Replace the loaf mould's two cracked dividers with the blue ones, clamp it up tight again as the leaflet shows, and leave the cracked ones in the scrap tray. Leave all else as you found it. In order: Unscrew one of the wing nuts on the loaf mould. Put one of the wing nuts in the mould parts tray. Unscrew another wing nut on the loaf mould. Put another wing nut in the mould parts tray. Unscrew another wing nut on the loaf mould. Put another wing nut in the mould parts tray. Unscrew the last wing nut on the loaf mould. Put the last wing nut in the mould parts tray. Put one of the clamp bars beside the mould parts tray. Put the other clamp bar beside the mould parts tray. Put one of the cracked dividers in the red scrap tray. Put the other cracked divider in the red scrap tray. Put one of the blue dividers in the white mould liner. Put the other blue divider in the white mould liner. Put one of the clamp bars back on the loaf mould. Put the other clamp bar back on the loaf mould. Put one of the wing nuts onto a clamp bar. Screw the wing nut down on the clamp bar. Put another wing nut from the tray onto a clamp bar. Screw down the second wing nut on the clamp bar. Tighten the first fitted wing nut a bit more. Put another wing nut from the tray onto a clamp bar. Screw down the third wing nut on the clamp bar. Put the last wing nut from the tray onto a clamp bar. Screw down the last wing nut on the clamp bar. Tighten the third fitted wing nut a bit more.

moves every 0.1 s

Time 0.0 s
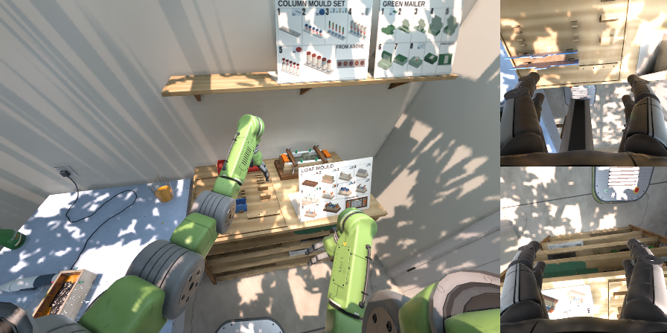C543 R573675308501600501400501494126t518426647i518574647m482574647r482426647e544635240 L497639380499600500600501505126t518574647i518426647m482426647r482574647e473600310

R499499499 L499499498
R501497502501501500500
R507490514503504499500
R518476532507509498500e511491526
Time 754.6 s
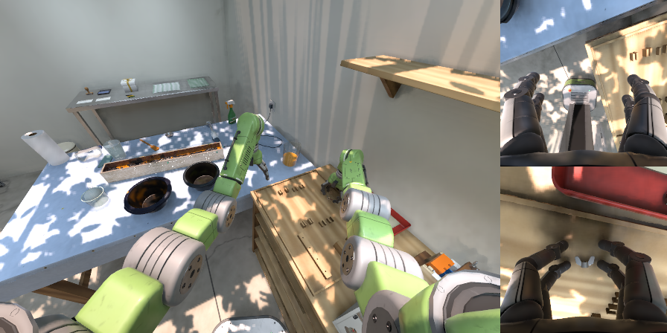C543 R603679383499600500560501420044t519470647i518530647m482530647r482470647e574600313 L496637380499600499600501505126t518574647i518426647m482426647r482574647e473601311

R498500497
hold
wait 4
R500499497
hold
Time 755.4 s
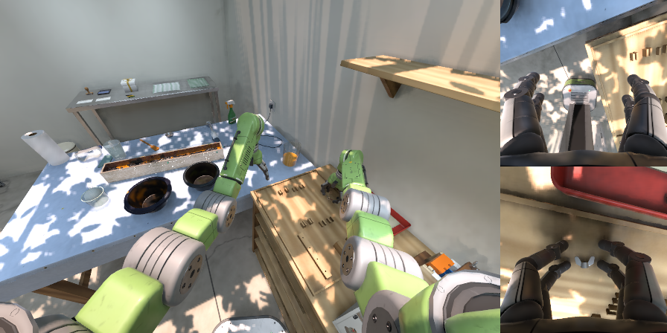C543 R603679383499600500560501420044t519470647i518530647m482530647r482470647e574601313 L496637380499600499600501505126t518574647i518426647m482426647r482574647e473601311

R500499498
hold
Rm500501500 L499499497
hold
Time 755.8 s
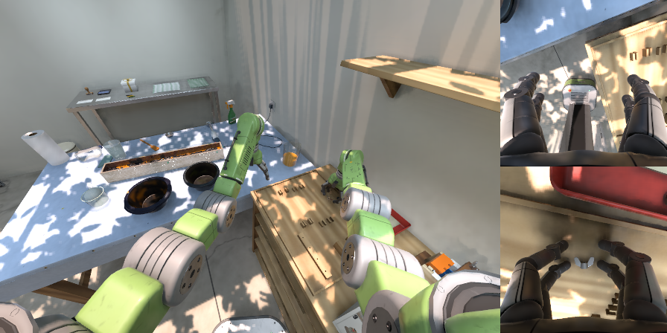C543 R603679384499600500560501420044t519470647i518530646m482530647r482470647e575600313 L497637380499600499600501505126t518574647i518426647m482426647r482574647e473601311

hold
hold
R500499498i500501500
R501499498
hold
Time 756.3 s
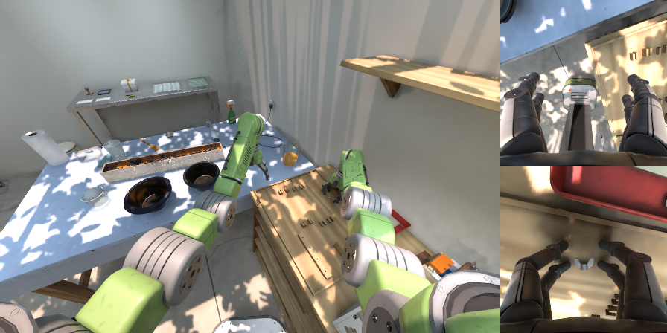C543 R604679384499600500560501420044t519470647i518530646m482530647r482470647e575600313 L497637380499600499600501505126t518574647i518426647m482426647r482574647e473601311

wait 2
Rt500505500i500496500m500495500r500505500
hold
Rt500505500i500495500
Rt500505500i500496500m500495500r500505500
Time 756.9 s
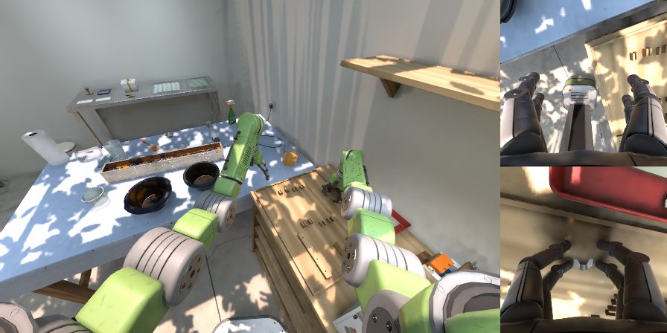C543 R604679384499600500560501420036t519475647i518527646m482526647r482474646e575599313 L497637380499600499600501505126t518574647i518426647m482426647r482574647e473601311

Rt500505500i500496500m500495500r500505500
Rt500505500i500496500m500495500r500505500
Rt500505500i500496500m500495500r500505500
Rt500505500i500496500m500499500r500499500
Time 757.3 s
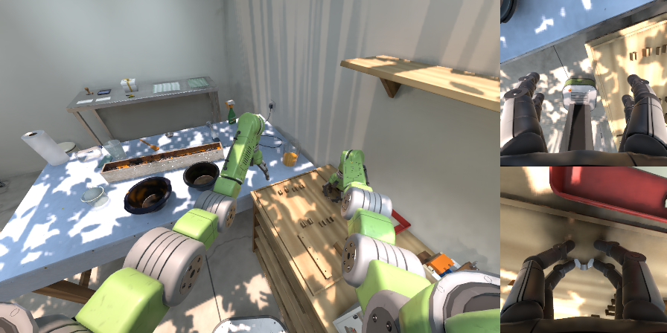C543 R604679384499600500560501420025t519481647i518522646m482523647r482478647e575599313 L497637380499600499600501505126t518574647i518426647m482426647r482574647e473601311

Rt500505500i500496500m500500499r500499500
Rt500505500i500496500m500500499
Rt500505500i500496500
Rt500505500i500496500
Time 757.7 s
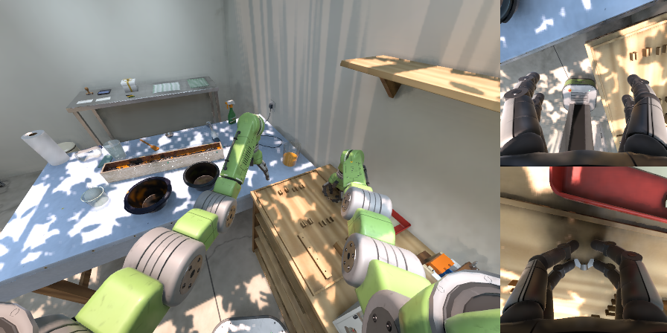C543 R604679384499600500560501420016t519486647i518518646m482523646r482478647e575600313 L497637380499600499600501505126t518574647i518426647m482426647r482574647e473601311

Rt500505500i500496500m500501500
Rt500505500i500496500
Rt500505500i500496500
Rt500505500i500496500
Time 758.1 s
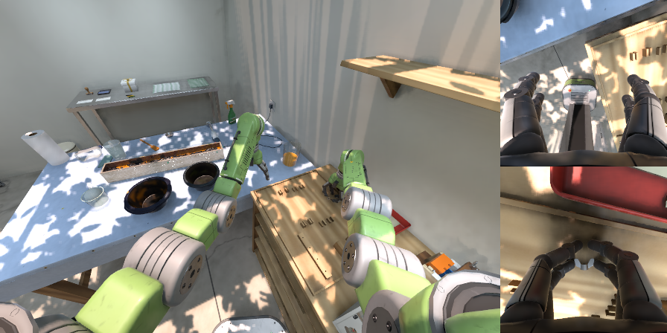C543 R604679384499600500560501420005t519493647i518513646m482524646r482477647e575600313 L497637380499600499600501505126t518574647i518426647m482426647r482574647e473601311

Ri500496500
Ri500496500
Ri500496500
Ri500495500
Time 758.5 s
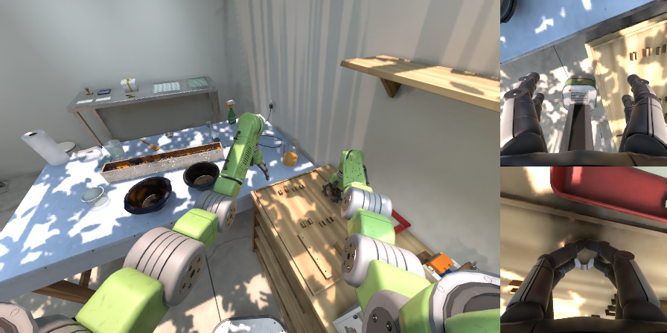C543 R604679384499600500560501420000t519495647i518510647m482524646r482477647e575600313 L497637380499600499600501505126t518574647i518426647m482426647r482574647e473601311

Ri500495500
Rt500502499i500497499m500498500r500503499
R498500498502500498500t500505498i500495497m500495499r500506498
R498499498503500496500i500495497
